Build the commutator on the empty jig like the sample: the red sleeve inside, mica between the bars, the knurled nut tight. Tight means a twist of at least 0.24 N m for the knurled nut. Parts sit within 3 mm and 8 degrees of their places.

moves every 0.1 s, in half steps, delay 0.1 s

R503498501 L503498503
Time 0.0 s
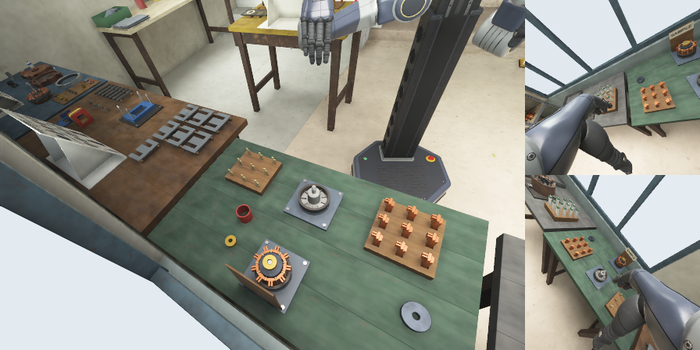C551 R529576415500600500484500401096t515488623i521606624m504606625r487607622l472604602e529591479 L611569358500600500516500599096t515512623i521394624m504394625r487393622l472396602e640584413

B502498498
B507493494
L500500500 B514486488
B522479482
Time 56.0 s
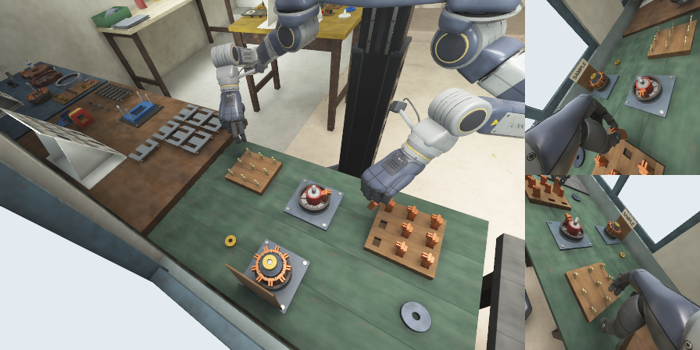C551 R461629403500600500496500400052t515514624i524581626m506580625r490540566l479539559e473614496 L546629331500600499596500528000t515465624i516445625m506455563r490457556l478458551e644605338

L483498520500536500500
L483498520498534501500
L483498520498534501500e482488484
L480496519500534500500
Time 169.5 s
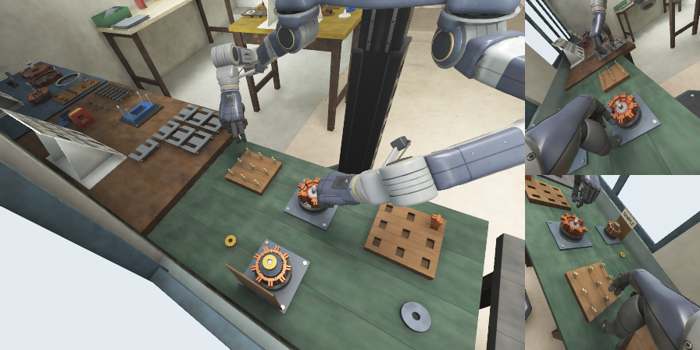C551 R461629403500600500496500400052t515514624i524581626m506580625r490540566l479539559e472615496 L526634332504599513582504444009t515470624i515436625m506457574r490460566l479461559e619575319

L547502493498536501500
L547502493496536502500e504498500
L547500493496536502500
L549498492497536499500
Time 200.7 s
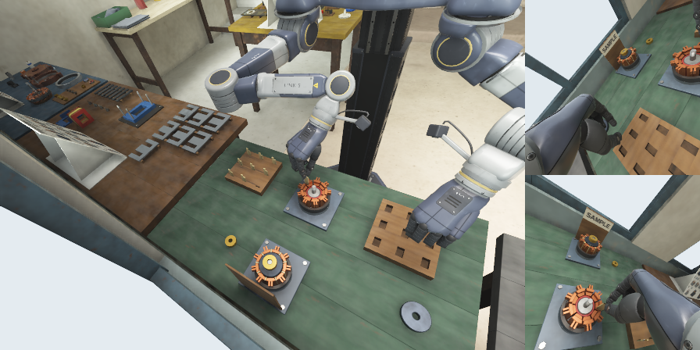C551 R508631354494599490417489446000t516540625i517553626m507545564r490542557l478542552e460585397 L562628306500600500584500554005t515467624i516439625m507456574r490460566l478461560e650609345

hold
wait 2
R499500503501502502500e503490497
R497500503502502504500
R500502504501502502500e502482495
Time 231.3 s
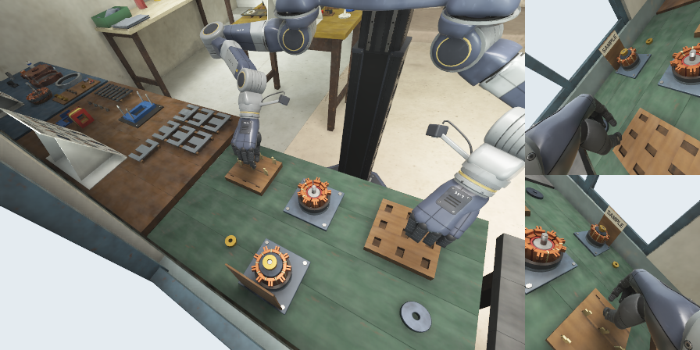C551 R470637376497599490467490406005t515533625i515561625m506543574r490541566l479539560e445581476 L562628306500600500584500554005t515467624i516439625m507456574r490460566l478461560e650609344

R446502556498532501500
R445508554500532500500e532506554
R443514550501532502500
R460522534501524502500
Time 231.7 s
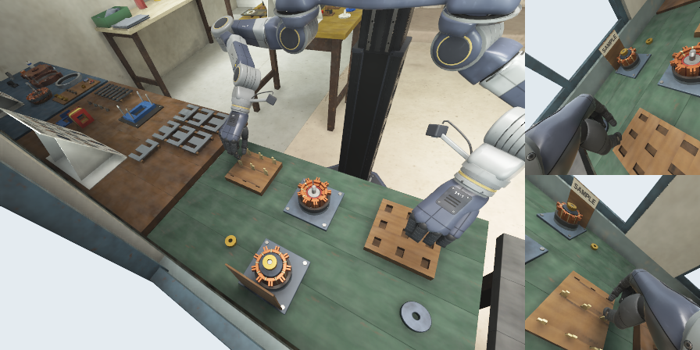C551 R457638388494599490445489417005t515533625i515561625m506543574r490541566l479539560e452582490 L562628306500600500584500554005t515467624i516439625m507456574r490460566l478461560e650609345

R485530515
R497524503
R501510502500500500500
hold
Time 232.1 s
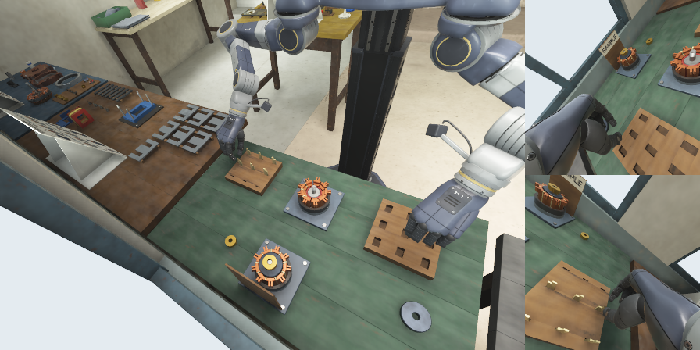C551 R453643391493599491439489422005t515533625i515561625m506543574r490541566l479539560e456587494 L562628306500600500584500554005t515467624i516439625m507456574r490460566l478461560e650609344

R503498501
hold
hold
R501508502
R502518504
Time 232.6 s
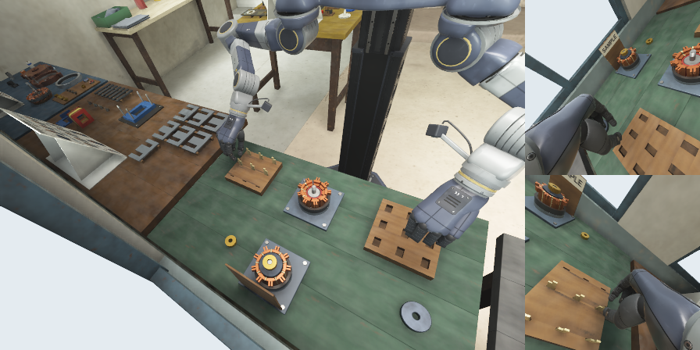C551 R453644391493599491439489422005t515533625i515561625m506543574r490541566l479539560e456587494 L562628306500600500584500554005t515467624i516439625m507456574r490460566l478461560e650609344

R502520504e502508499
R499516503
hold
R501502502
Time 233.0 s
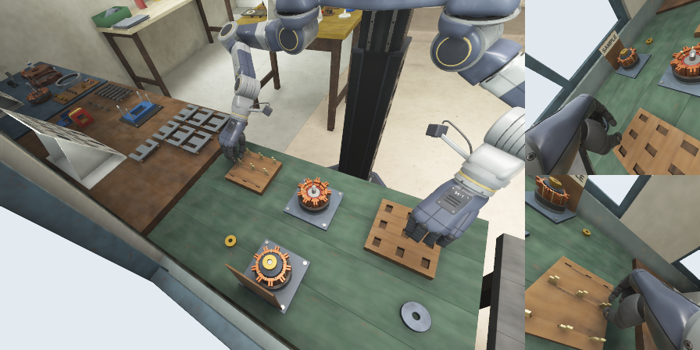C551 R453648392493599491439489422005t515533625i515561625m506543574r490541566l479539560e457589494 L562628306500600500584500554005t515467624i516439625m507456574r490460566l478461560e650609344

hold
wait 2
R503498501t500506500i501495500
hold
R503498501t500506500i501495500
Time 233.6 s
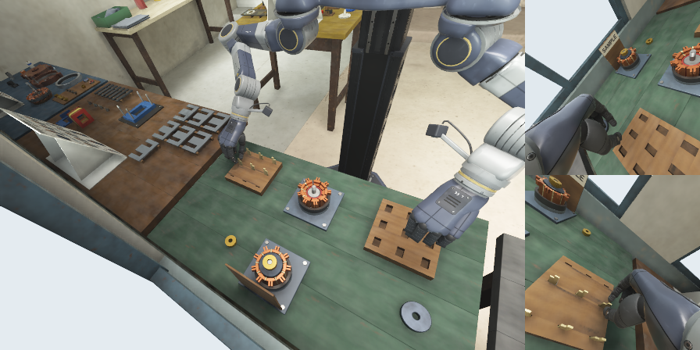C551 R453648392493599491439489422001t515535625i516559626m506543574r490541566l479539560e457590494 L562628306500600500584500554005t515467624i516439625m507456574r490460566l478461560e650609344

Rt500505500i500495500
Rt500505500i500495500
Rt500503500i500495500
Rt500505498i501495498m500500499r500500499l500500499
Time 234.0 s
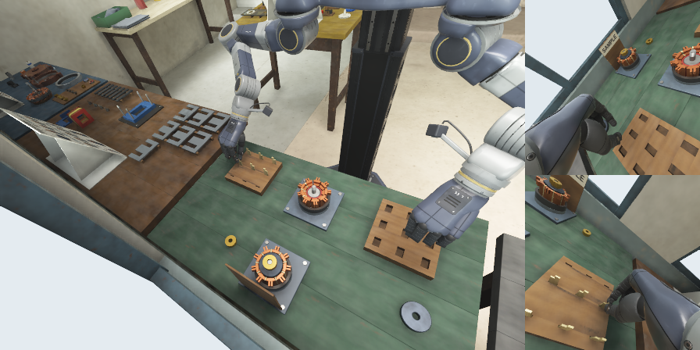C551 R453648392493599491439489422000t515540625i516555626m506543574r490541566l479539560e457590494 L562628306500600500584500554005t515467624i516439625m507456574r490460566l478461560e650609344

Rt501508497i502493497m500500497r500500497l500500497
Ri501495497
R501496502m500500497r500500497l501500497
R503490501t501509497m500500497r500500497l501501498
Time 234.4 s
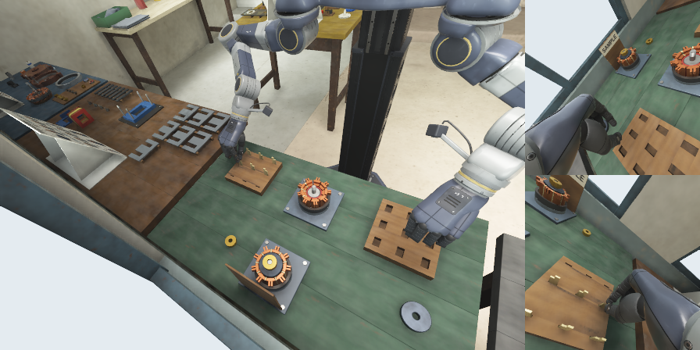C551 R453648392493599491439489422000t515540625i517553626m506543572r490541564l479539557e457590494 L562628306500600500584500554005t515467624i516439625m507456574r490460566l478461560e650609344

R503484501m500500497l501501498
R501478502500498500500t501506498i501493498m500500497r500500497l500500498
R501466502500488500500
R501456502500476500500m500500497r500500497l500500498
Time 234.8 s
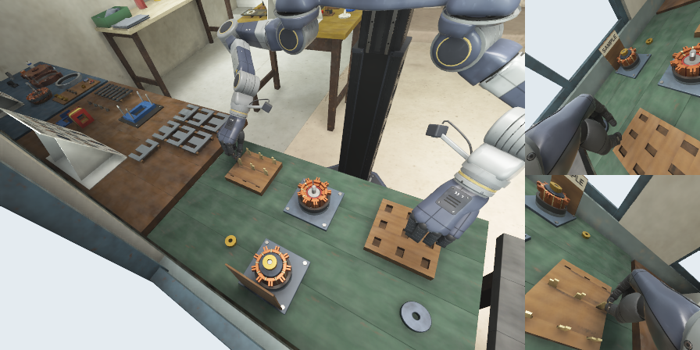C551 R453642392494599491442489419000t515542624i516555626m506544568r490541560l479540554e456584495 L562628306500600500584500554005t515467624i516439625m507456574r490460566l478461560e650609344

R502454504500470500500
R503458501500466500500
R511466491500466500500m500501498r499501499l500501499e501416491
R524476479500466500500
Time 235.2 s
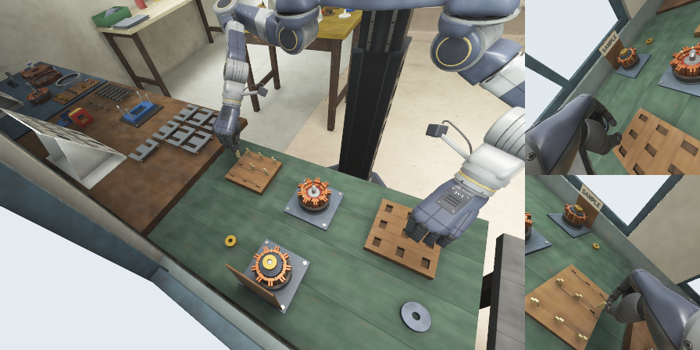C551 R454634392495599490460489409000t515541624i516554626m506544566r490541558l479540552e458570497 L562628306500600500584500554005t515467624i516439625m507456574r490460566l478461560e650609344

R537488469499466498500
R543496462497466499500e476476458
R546498461498466501500
R548498460500466500500
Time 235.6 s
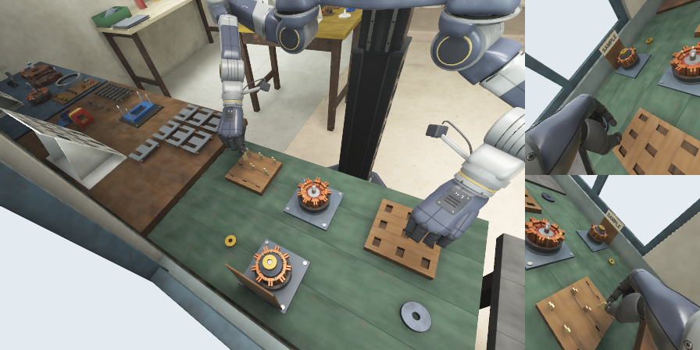C551 R462632384498599489486489402000t515541624i516554626m506545564r490541557l479541552e454559490 L562628306500600500584500554005t515467624i516439625m507456574r490460566l478461560e650609345

R547496458500464500500
R547494458500464500500
R546494459500466500500
R546496461499466498500
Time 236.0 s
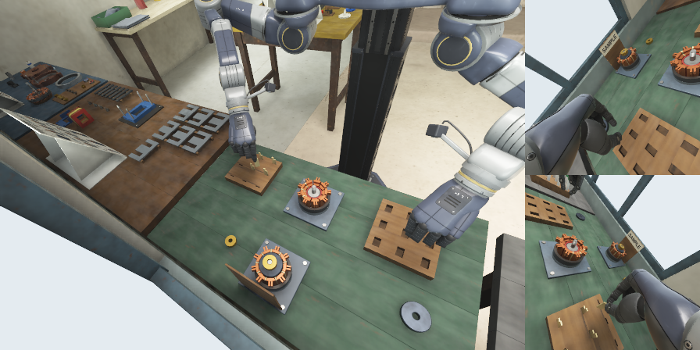C551 R473631374501599489513489401000t515541624i516554626m506545564r490541557l479541552e448558478 L562628306500600500584500554005t515467624i516439625m507456574r490460566l478461560e650609345

R548496460499466498500e476526445
R548496460498466501500
R547496458498466501500
R547494458500466500500e483532434
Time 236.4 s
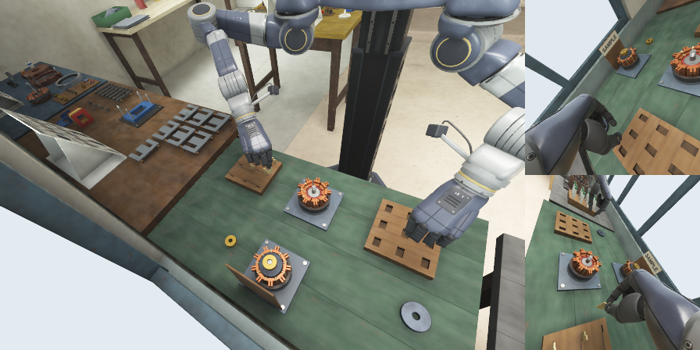C551 R483631365504599490538489408000t515541624i516554626m506545564r490541557l479541552e442563466 L562628306500600500584500554005t515467624i516439625m507456574r490460566l478461560e650609344

R547496458500466500500
R547494458499466498500
R547494458499466498500e496532425
R546494461498466501500
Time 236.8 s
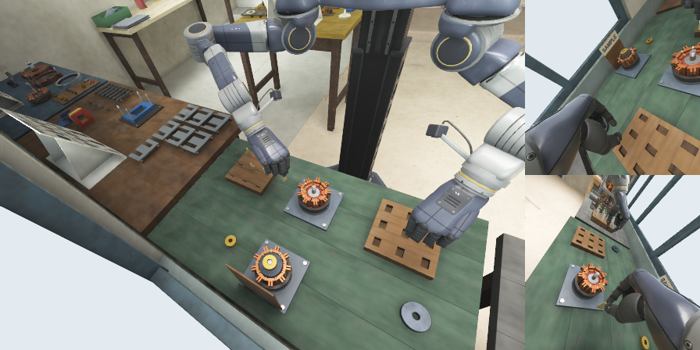C551 R494630355507599491561489421000t515541624i516554626m506545564r490541557l479541552e439571450 L562628306500600500584500554005t515467624i516439625m507456574r490460566l478461560e650609345

R544496461498466501500
R544498460500466500500
R546496459500466500500e517518419
R545498463500468500500
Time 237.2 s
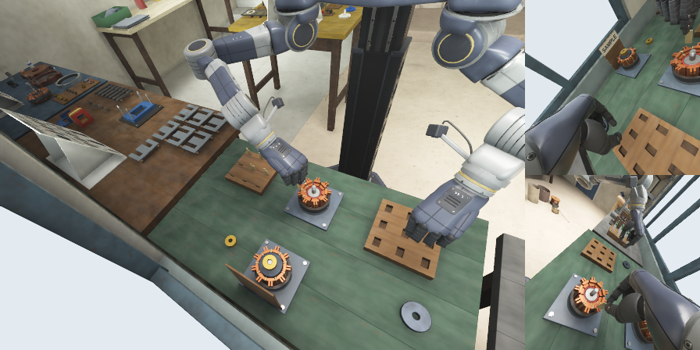C551 R504629346509599493580489440000t515541624i516554626m506545564r490541557l479541552e441577433 L562628306500600500584500554005t515467624i516439625m507456574r490460566l478461560e650608345

R534502472498476501500
R519506483498486501500
R508506494500494500500
hold
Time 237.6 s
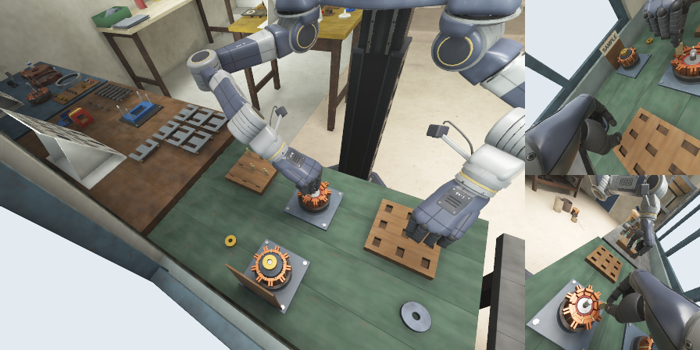C551 R510630340510599495588489454000t515541624i516554626m506545564r490541557l479541552e445580421 L562628306500600500584500554005t515467624i516439625m507456574r490460566l478461560e650609345

hold
hold
hold
R500504500499494503500
R501508497500488504500
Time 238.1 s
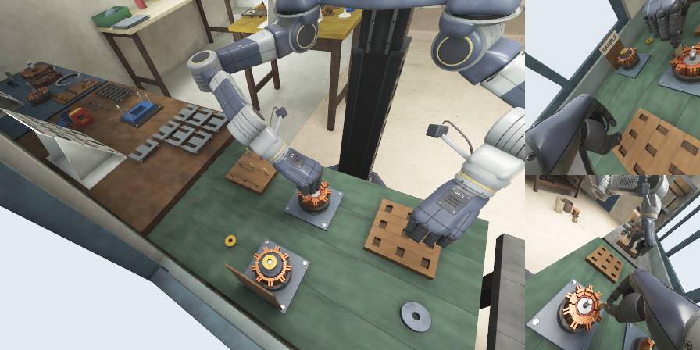C551 R510630340509599495588489455000t515541624i516554626m506545564r490541557l479541552e445580420 L562628306500600500584500554005t515467624i516439625m507456574r490460566l478461560e650609345

R502504499500492504500
hold
hold
hold
